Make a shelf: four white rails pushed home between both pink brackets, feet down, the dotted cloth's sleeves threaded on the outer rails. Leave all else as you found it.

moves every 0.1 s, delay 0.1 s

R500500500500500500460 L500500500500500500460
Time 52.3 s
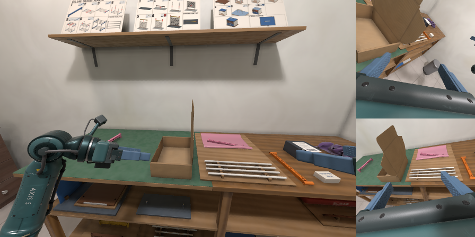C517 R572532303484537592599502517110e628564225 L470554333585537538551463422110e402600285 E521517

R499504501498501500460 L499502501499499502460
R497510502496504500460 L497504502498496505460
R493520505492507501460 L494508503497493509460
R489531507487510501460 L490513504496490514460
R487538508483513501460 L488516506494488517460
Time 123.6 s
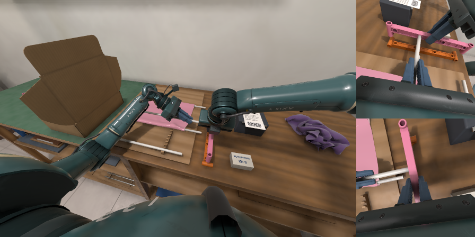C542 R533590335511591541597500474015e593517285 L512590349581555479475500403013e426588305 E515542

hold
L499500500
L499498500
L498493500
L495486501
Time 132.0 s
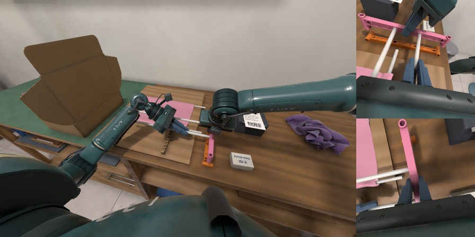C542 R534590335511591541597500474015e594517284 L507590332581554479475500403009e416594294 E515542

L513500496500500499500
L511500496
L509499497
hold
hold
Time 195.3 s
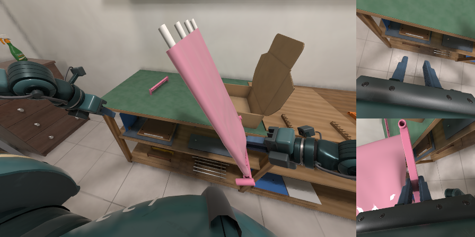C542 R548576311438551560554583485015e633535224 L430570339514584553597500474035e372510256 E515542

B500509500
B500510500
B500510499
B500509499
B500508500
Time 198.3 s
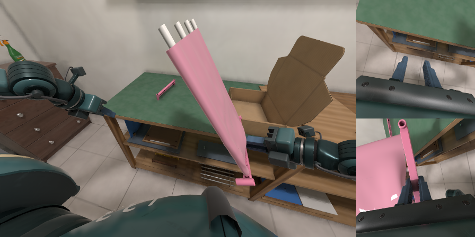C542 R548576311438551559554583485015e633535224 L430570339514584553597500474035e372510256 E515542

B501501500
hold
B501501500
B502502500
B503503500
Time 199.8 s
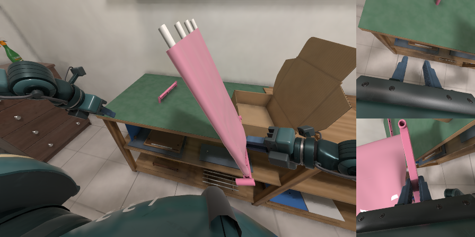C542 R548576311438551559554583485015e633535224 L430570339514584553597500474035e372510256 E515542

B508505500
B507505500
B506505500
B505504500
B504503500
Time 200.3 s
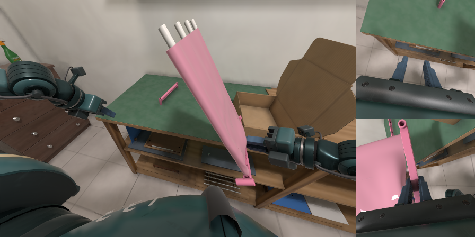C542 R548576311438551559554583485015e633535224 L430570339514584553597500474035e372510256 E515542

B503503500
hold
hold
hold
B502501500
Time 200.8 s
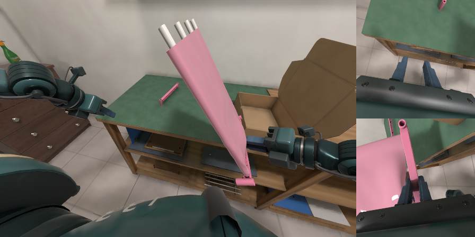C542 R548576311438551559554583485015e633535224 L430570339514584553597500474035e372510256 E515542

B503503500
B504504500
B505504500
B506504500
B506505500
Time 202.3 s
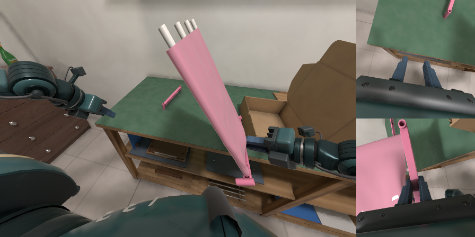C542 R548575311438551560554583485015e632535224 L430570339514584553597500474035e372510257 E515542

B504504500
B504503500
hold
B501501500
hold
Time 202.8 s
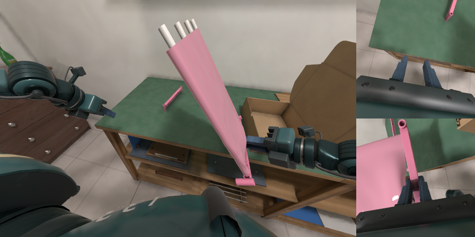C542 R548576311438551559554583485015e633535224 L430570339514584553597500474035e372510256 E515542

hold
B501501500
hold
B502501500
hold
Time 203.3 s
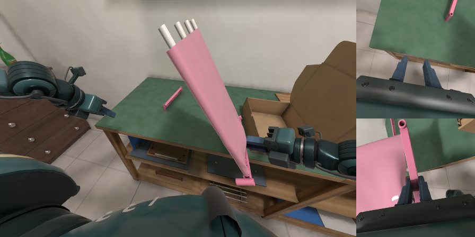C542 R548576311438551559554583485015e633535224 L430570339514584553597500474035e372510256 E515542

B502501500
B502502500
B502503500
B503502500
B503502500
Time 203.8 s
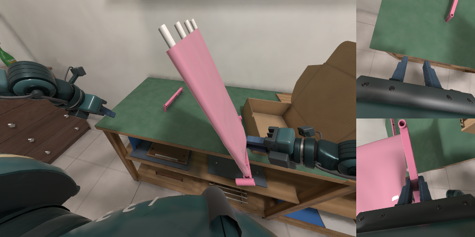C542 R548576311438551559554583485015e633535224 L430570339514584553597500474035e372510256 E515542

B503503500
B503503500
B504503500
B504503500
B504503500
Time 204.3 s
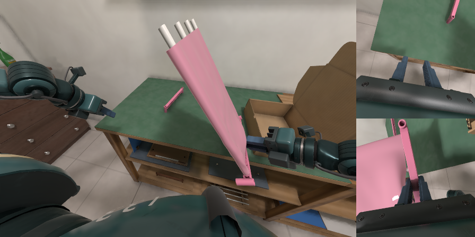C542 R548575311438551560554583485015e633535224 L430570339514584553597500474035e372510256 E515542

B504503500
B504503500
B504503500
B504504500
B504504500
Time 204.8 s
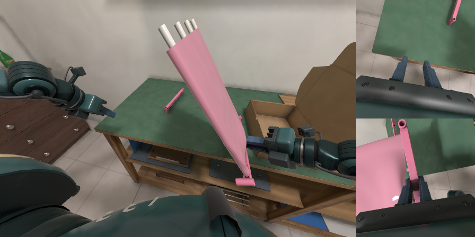C542 R548576311438551559554583485015e633535224 L430570339514584553597500474035e372510256 E515542

B504503500
B504503500
B504503500
B504504500
B504504500
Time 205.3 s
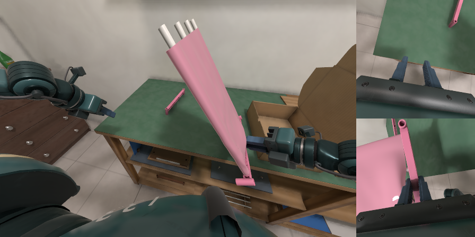C542 R548576311438551559554583485015e633535224 L430570339514584553597500474035e372510256 E515542

B504503500
B503503500
B503503500
B503503500
B503502500
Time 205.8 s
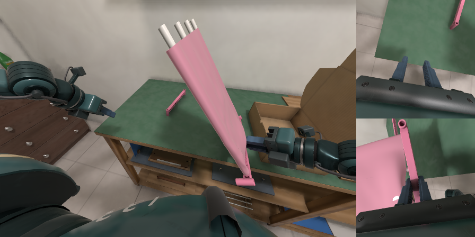C542 R548575311438551560554583485015e633535224 L430570339514584553597500474035e372510256 E515542

B503502500
B503502500
B503502500
hold
B501501500
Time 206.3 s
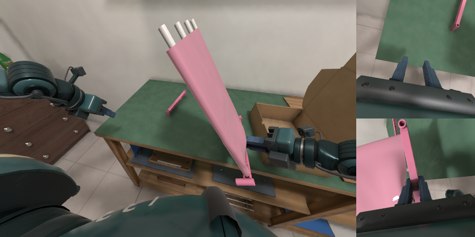C542 R548576311438551559554583485015e633535224 L430570339514584553597500474035e372510256 E515542

B501502500
B502502500
hold
hold
hold
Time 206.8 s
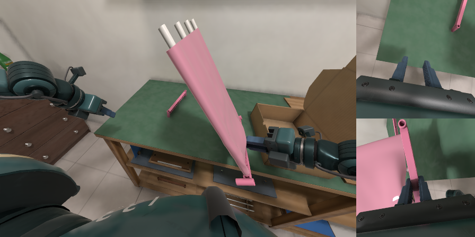C542 R548575311438551559554583485015e633535224 L430570339514584553597500474035e372510256 E515542

hold
hold
B501501500
hold
B502501500
B502501500
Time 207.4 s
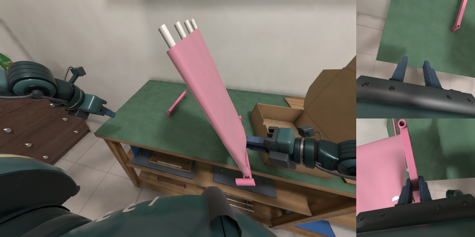C542 R548576311438551559554583485015e633535224 L430570339514584553597500474035e372510256 E515542

B502502499
B502502500
B502502500
B503502500
B503502500
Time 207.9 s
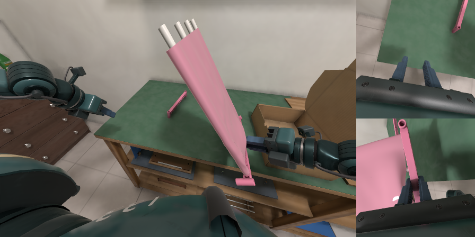C542 R548576311438551560554583485015e633535224 L430570339514584553597500474035e372510256 E515542

B503503500
B503503500
B503503500
B504503500
B504503500
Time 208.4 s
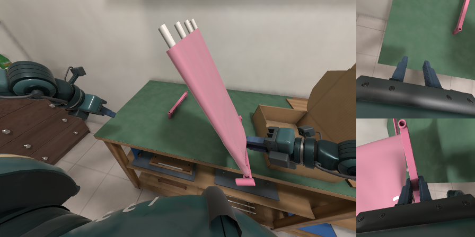C542 R548576311438551560554583485015e633535224 L430570339514584553597500474035e372510256 E515542

B504503500
B504503500
B504504500
B504504500
B504503500
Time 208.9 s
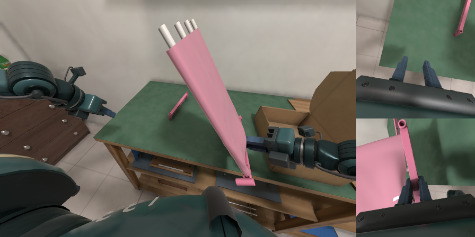C542 R548576311438551559554583485015e633535224 L430570339514584553597500474035e372510256 E515542

B504503500
B504504500
B504504500
B504503500
B504503500
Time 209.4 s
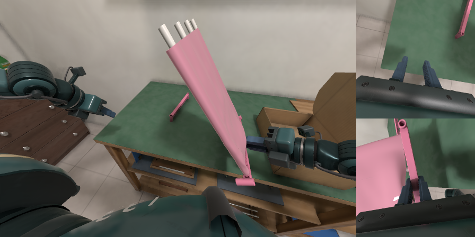C542 R548576311438551559554583485015e633535224 L430570339514584553597500474035e372510256 E515542

B504503500
B504503500
B504503500
B503503500
B503503500
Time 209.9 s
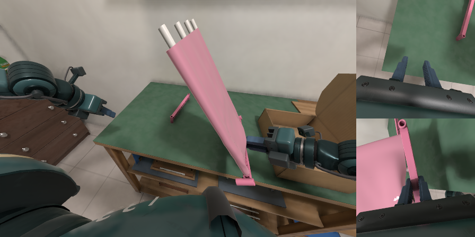C542 R548576311438551560554583485015e633535224 L430570339514584553597500474035e372510256 E515542

B503502500
B503502500
B502502500
B502502500
hold
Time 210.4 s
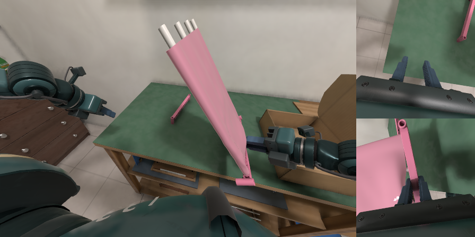C542 R548576311438551559554583485015e633535224 L430570339514584553597500474035e372510256 E515542

B502501500
B502501500
hold
B500501500
hold
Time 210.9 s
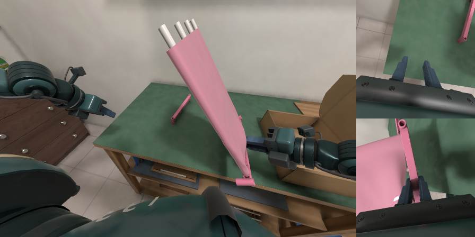C542 R548576311438551559554583485015e633535224 L430570339514584553597500474035e372510256 E515542

B501501500
B502501500
B504503500
B505504500
B506505500
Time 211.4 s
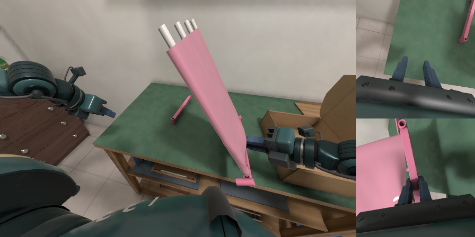C542 R548576311438551560554583485015e633535224 L430570339514584553597500474035e372510256 E515542

B507506500
B507506500
B505504500
B503502500
hold
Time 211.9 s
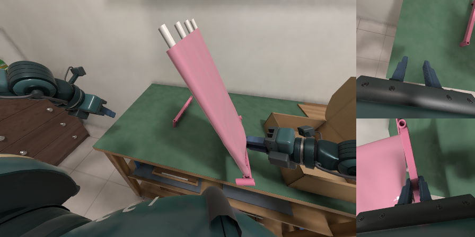C542 R548576311438551559554583485015e633535224 L430570339514584553597500474035e372510256 E515542

hold
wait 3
R500500500500500500500
L500500501
L500501504500499498500
L500502508500498497500e496512505
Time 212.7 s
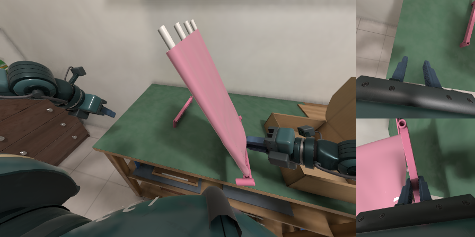C542 R548576311438551559554583485015e633535224 L430570339514584553597500474035e372510256 E515542

L500503511500498496500e495519508
L501505515500498495500e494522510
L503506518500498494500e495526514
L505508520500497493500e496531517
L508511523500497493500e499533522
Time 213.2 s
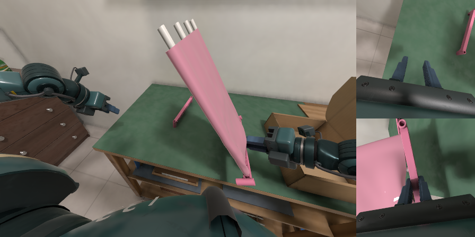C542 R548575311438551559554583485015e633535224 L431572347520582554597490478035e370520261 E515542

L512513525499498493500e502533526
L517515526498499494500
L523515526498500495500e510536535
L529516527498501495500e516532538
L535515527498502496500e521527540
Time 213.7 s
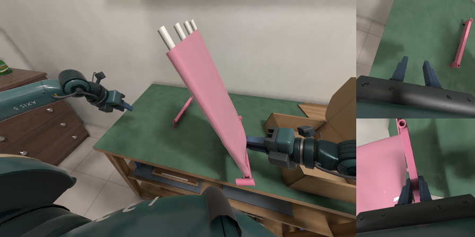C542 R548576311438551559554583485015e633535224 L440581361529581551596478481035e372540277 E515542

L540514525497503498500e526526541
L545513523498504500500e531521542
L548511521499505502500e535515541
L550507519500505503500e537509539
L550504516500506504500e540504537
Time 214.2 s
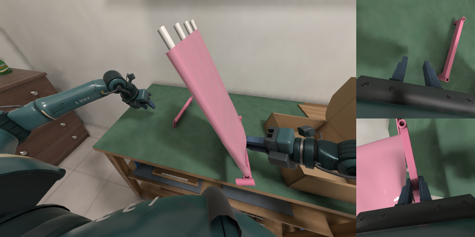C542 R548576311438551559554583485015e633535224 L464588374533583545594476475035e387552299 E515542

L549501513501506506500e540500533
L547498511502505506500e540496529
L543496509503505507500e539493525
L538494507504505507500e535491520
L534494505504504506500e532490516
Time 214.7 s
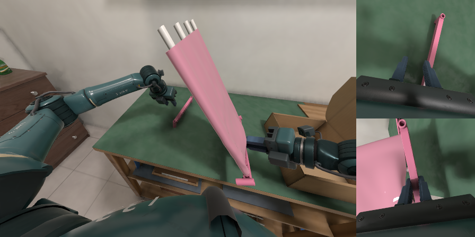C542 R548576311438551559554583485015e633535224 L489588381528585544593488465035e409551317 E515542

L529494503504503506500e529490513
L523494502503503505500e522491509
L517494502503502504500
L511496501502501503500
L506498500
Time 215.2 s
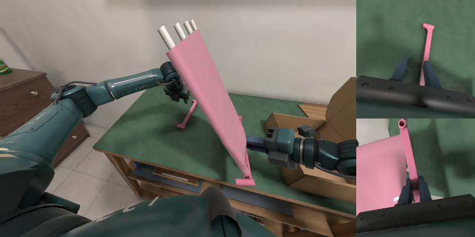C542 R548576311438551559554583485015e633535224 L502584383522585548591499460035e423547323 E515542

hold
hold
L506502499499500500503
L513504497498500501500
L522507493495500503500
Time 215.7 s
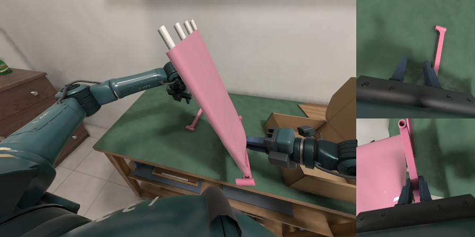C542 R548576311438551559554583485015e633535224 L505585382521586547591500460039e426546324 E515542

L529508491493500503495
L533509491493500503500
L532509491493500503500
L525507493495500503500
L515504495497500502500
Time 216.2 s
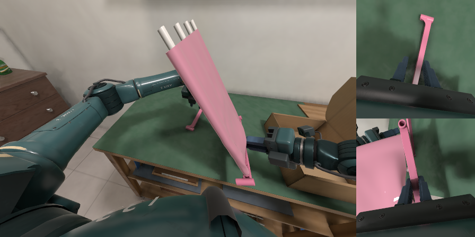C542 R548576311438551559554583485015e633535224 L521589378516592536591500460033e443546326 E515542

L507502498
hold
L500500500
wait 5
L500500501
hold
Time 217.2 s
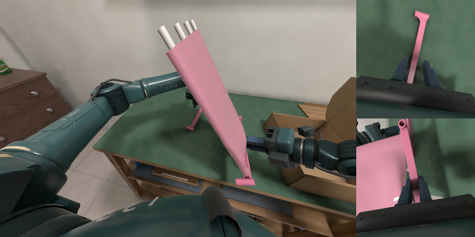C542 R548576311438551559554583485015e633535224 L524590377515593535591500460033e448546326 E515542

hold
hold
L501509500
L502519500
L502526500
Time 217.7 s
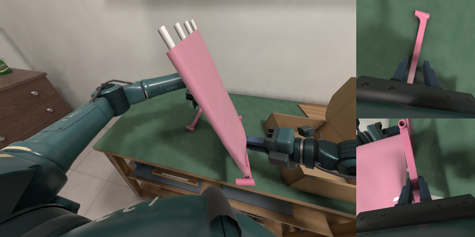C542 R548576311438551559554583485015e633535224 L524593378515593535591500460033e449547326 E515542

L502526501
L502521502
L501513502
L500506501
hold
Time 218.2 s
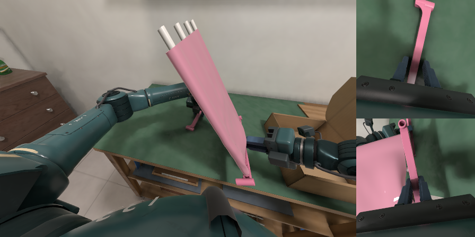C542 R548576311438551559554583485015e633535224 L525603378515593535591500460033e450552325 E515542

L500500500499500500500
L500500499499500500466
hold
hold
hold
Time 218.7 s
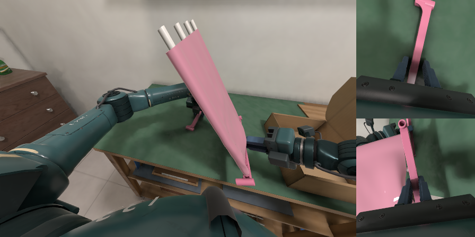C542 R548576311438551559554583485015e633535224 L525604378515593534591500460033e450553325 E515542

hold
hold
hold
hold
hold
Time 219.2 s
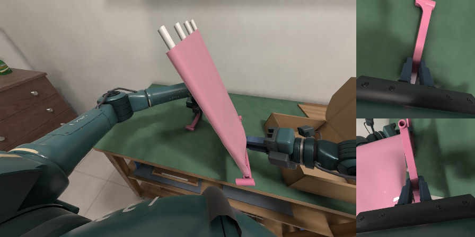C542 R548576311438551559554583485015e633535224 L525604378515593534591500460016e450553325 E515542

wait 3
L498494501
L496488501
L491480502500500499500
L485475501499500497500
L474475500498498493500
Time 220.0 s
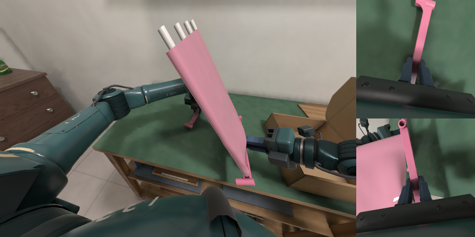C542 R548576311438551559554583485015e633535224 L522597379516593534591499460016e448550326 E515542

L463481497496497490500
L454486495494497486500
L449488494493497483500
L447489494493497482500
L448489494493497482500
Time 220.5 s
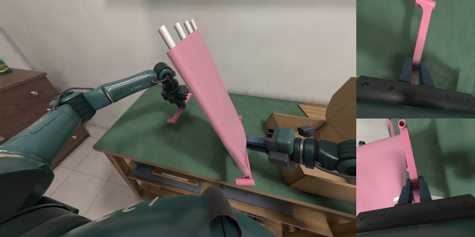C542 R548576311438551559554583485015e633535224 L499588376537589528590473466016e421551322 E515542

L447489494493496482500
L447489494493496483500
R499499501500500499500 L447489494493497483500
R499499502499500497500 L448489494493497482500
R498499504498500493500 L453491494493497482500
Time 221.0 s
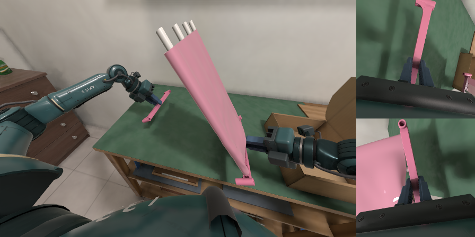C542 R548576311439552559556582485015e633535224 L470582372563575521578441477016e392553305 E515542

R497499506497500489500 L459493492494498482500
R496499508497500486500 L468497489494499481500
R496499509497499485500 L475500487494499480500
R496498509496499485500 L479501487494500480500e487495480
R497498509496500485500 L480501487494500480500
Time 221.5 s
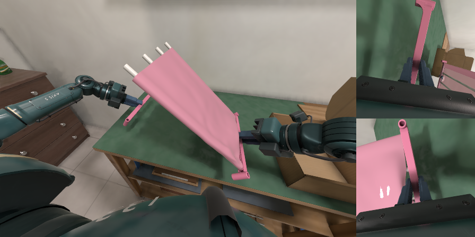C542 R546575315453569555574565481015e631529236 L451580366585550517553416486016e379552288 E515542

R496498510497500485500 L480501486494500480500
R496499512497500486500e483480532 L480501487495500481500
R496501514497500486500 L484500489496500484500
R496502515497500486500 L489500491497500487500
R496502515497500487500 L497500494498500492500
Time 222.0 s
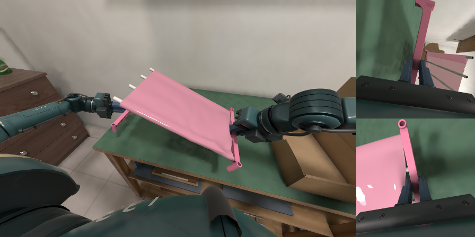C542 R544575320474582550588542477015e622519254 L442580360596523514524403494016e375550281 E515542

R496502516497500487500 L503500496
R496502516496500487500 L507499497499501499500
R495502516497500487500 L508500497
R496502515497500488500e472486522 L508500498
R497501513497499489500e473489519 L506500498
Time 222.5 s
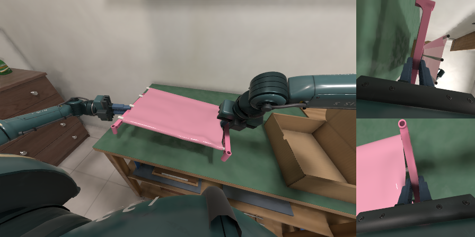C542 R541577330499590544596513475015e608512270 L444580358598516513517402496016e375551280 E515542

R497500510498499492500 L505500498
R498500507499500495500 L504500499
hold
hold
hold
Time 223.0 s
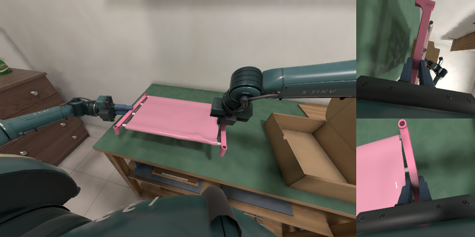C542 R541577334510591541597501475015e599508277 L445580357598516513517402496016e375551280 E515542

hold
hold
R500500501
R500500501500500500500
hold
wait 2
